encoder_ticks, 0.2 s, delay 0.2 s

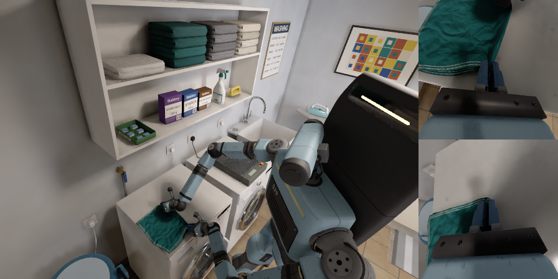R joints 59 39 -108 76 6 -64 -42, 665 -406 28, 66 -48 -57, -69 -69 -21, 7. L joints 42 -8 -102 66 -19 -51 -102, 486 -237 27, 73 -44 -52, -60 -77 -20, 7. Torso joints 507. Camera 528 571 1203, -11 -83 -55, -99 8 8
2721,2489,817,2911,2119,1317,1568,7,2530,1962,887,2801,1832,1464,883,7,507

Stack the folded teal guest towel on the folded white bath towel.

2731,2494,812,2923,2126,1312,1564,5,2535,1965,890,2816,1841,1455,875,4,507
